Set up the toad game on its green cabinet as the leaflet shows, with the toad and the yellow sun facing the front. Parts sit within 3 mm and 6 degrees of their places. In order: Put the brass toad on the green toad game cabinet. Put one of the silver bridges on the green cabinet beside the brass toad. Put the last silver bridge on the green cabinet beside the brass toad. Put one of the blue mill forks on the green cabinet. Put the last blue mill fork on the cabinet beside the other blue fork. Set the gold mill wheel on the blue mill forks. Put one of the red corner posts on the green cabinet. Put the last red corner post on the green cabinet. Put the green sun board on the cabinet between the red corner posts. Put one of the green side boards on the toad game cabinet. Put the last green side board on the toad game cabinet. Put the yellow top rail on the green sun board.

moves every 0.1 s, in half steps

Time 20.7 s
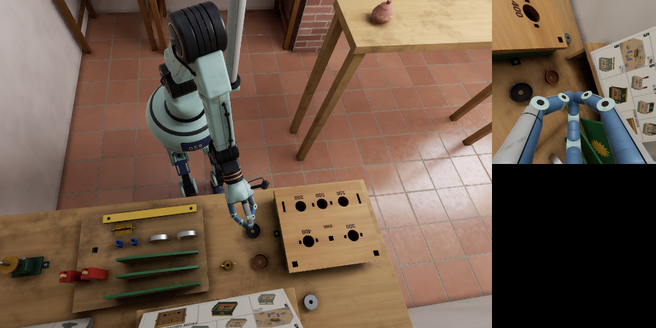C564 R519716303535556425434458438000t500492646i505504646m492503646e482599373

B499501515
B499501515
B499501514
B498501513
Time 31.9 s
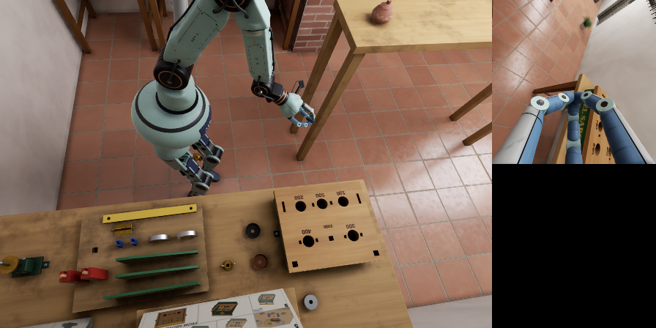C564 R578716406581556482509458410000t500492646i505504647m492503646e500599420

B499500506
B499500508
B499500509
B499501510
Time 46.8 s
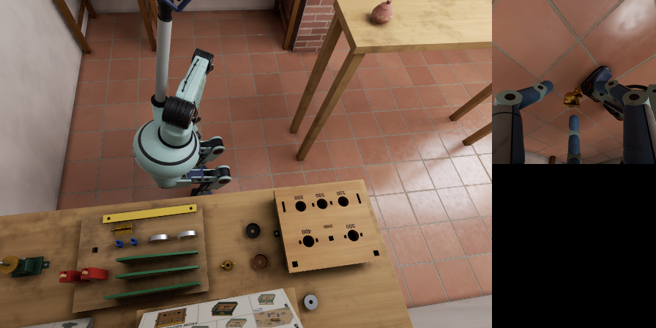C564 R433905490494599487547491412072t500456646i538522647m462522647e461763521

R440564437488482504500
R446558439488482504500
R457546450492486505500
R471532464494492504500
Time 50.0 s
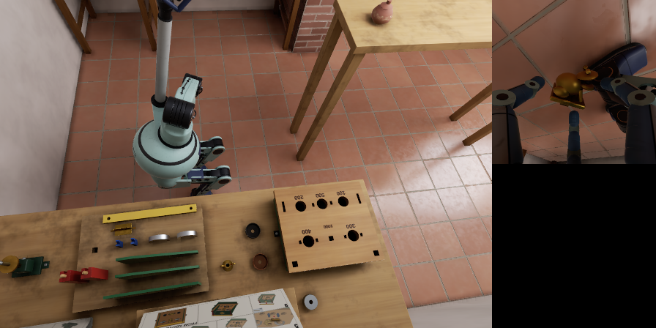C564 R417932465492598480567490427081t500442646i547527647m471517647e446795512

R500518496
R501512498
R499506497
hold
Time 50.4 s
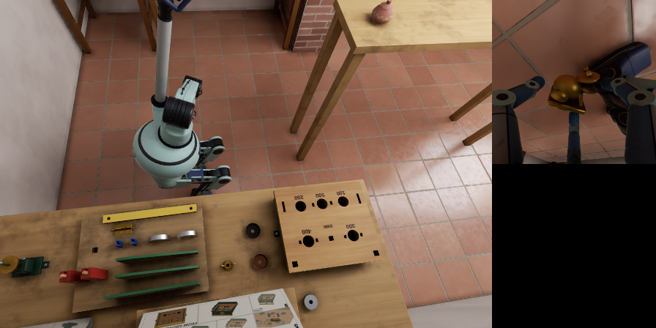C564 R417934464492598479567490427081t500442646i547527647m471517647e446797510

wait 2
Rt500507500i496498500m505497500
hold
Ri496498500
Rt500505500i496498500m505497500
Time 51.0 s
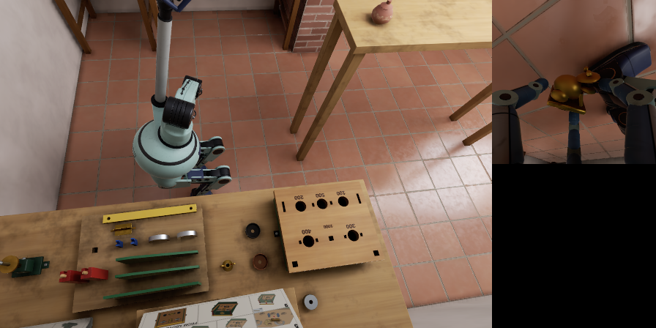C564 R417934464492598479567490427072t500448646i544526647m475515647e446797510

R500502500t500505500i500499500m505497500
Rt500505500i501500500m505497500
Rt500505500i501500500m505497500
Rt500505500m505497500
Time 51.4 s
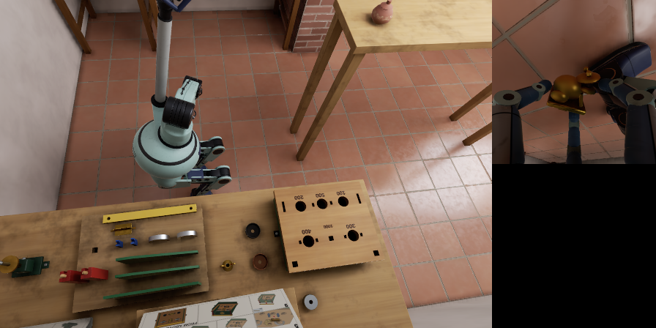C564 R417935464492598479567490427064t500454646i544526647m480512647e446797510

Rt500505500m505497500
Rt500505500m505497500
Rt500505500m501500499
Rt500502500i497498500m505497498
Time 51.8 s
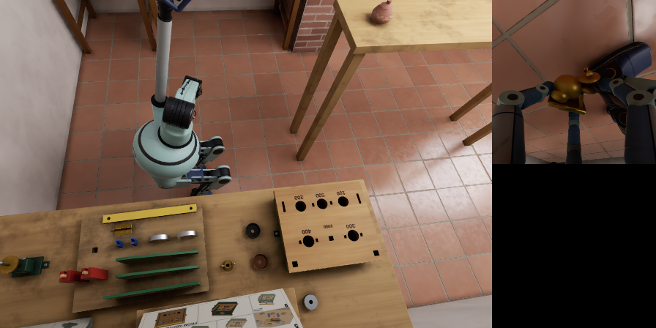C564 R417935464492598479567490427059t500459647i544526647m482510648e446797510

Rt500508498i487493498m513493493
Rt500514496i479488496m520488488
Rt500517495i478487495m521487487
Rt500519495i482487496m517487490
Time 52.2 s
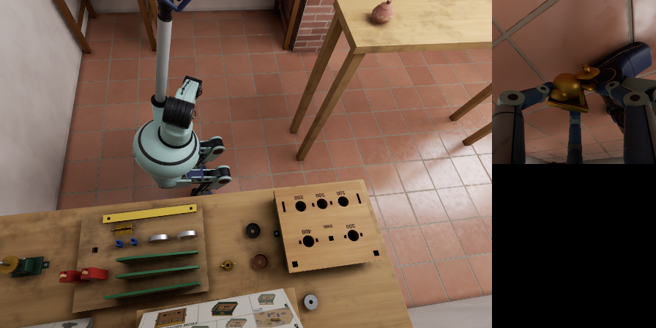C564 R417935464492598479567490427049t500460646i536524646m489509645e446797510

R501498503t500519495i485487496m515487491
R502490505i485486496m514487491
R501482509t500518495
R502472511t500520495i490494497m509480492
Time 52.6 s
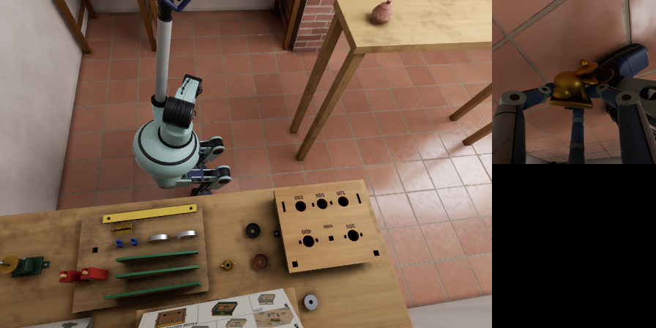C564 R418932466492598479567490427035t500463646i525513643m496511644e446796511

R503466514i492497498m508479492
R505462517m507478492
R504462518
R503468514i495497498m507477490
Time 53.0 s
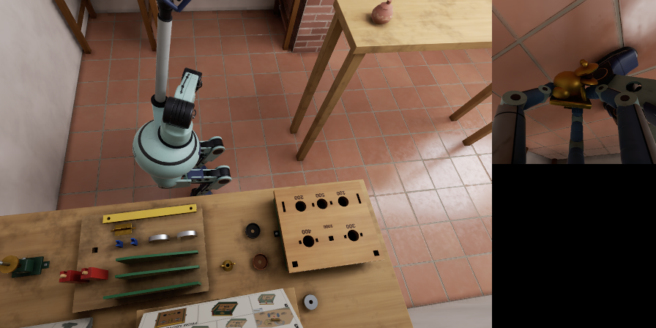C564 R418924469492598480567490427034t500462647i523513644m495510645e446788515

R503476510
Rm507476490
R499496502
hold
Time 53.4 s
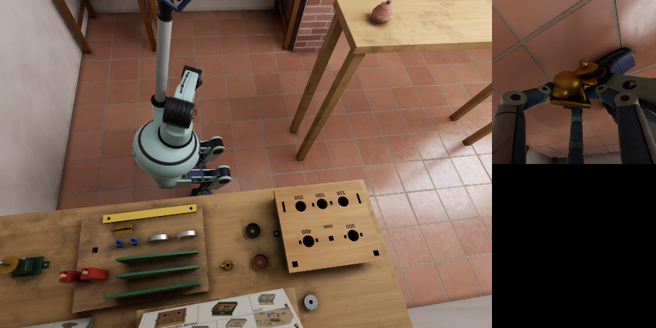C564 R419922470492598479567490427034t500462647i523514644m494509646e446785516

R500498500
hold
Ri497496498
hold
hold
hold
hold
hold
hold
hold
hold
hold
hold
Rt500522493i497495498m506478490
hold
hold
hold
hold
hold
hold
hold
hold
hold
hold
Ri497495498m505479491
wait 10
Rt501522493i497494498m504479492
R501496503
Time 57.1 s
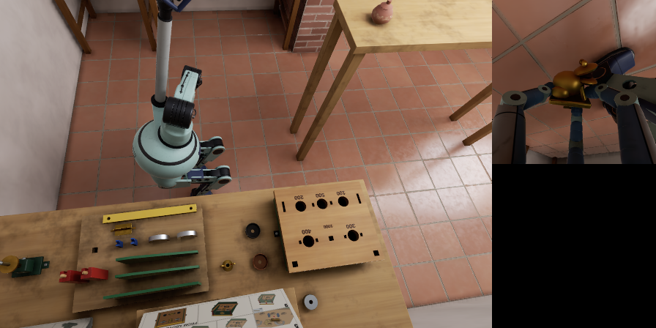C564 R419922470492598479567490427034t500461647i524512644m494509646e446785516

R509488516503502499500
R520478533505504498500
R531468548508506495500
R540458559511504493500
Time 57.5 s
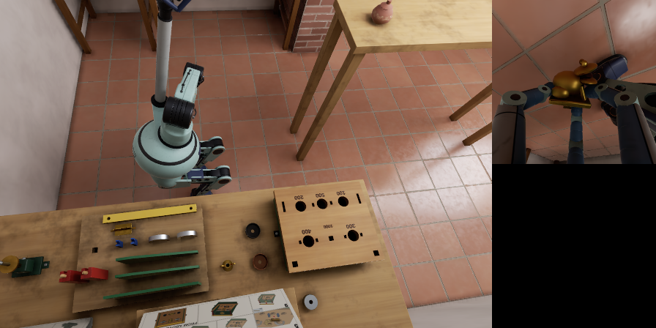C564 R423918477494598483565491424034t500461647i524512644m494509646e450780518

R543454563512502496500
R547454562512502496500
R549454558513500494500
R550452557513500494500
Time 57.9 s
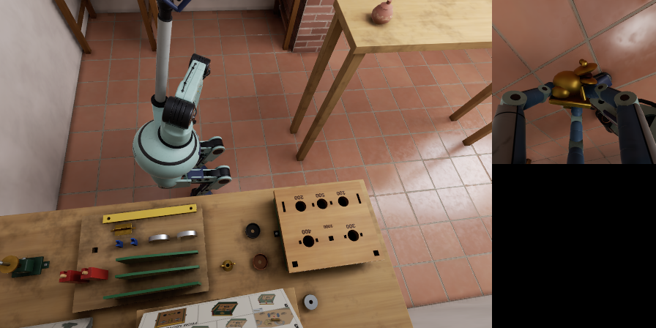C564 R433908490497600492564496423034t500461647i524512644m494509646e459767521

R551452553513500494500
R553452552514498492500
R556450550514498492500
R556448546514498492500t501522493i497493498m504480493
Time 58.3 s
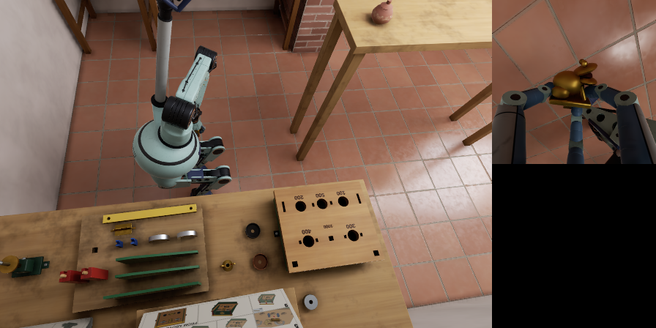C564 R444898502502600502564501423034t500461647i524512644m494509646e468755521

R556448544514496492500
R559446543514496490500
R560446539512498490500
R561446537512498490500
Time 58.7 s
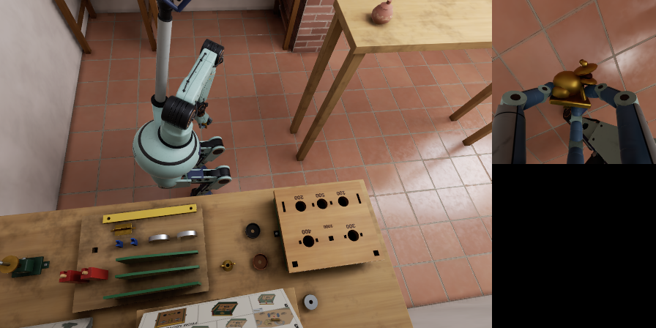C564 R457886511508599512566504425035t500462647i524512644m494509646e476743518

R562444535512496490500
R561444531513496488500
R561442531513498488500
R562442527513498488500
